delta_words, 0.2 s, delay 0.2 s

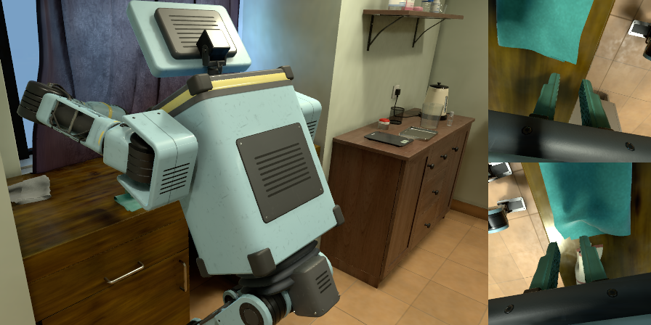R -227 557 1325, -1 100 0, -73 -1 69, 26. L -360 561 1160, -16 99 -4, 73 9 -68, 26. Base. Camera 1399, 1 36 93, 100 -4 0

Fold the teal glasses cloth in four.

R down 2 tipaway 0 L down 2 tipaway 0 B503498500
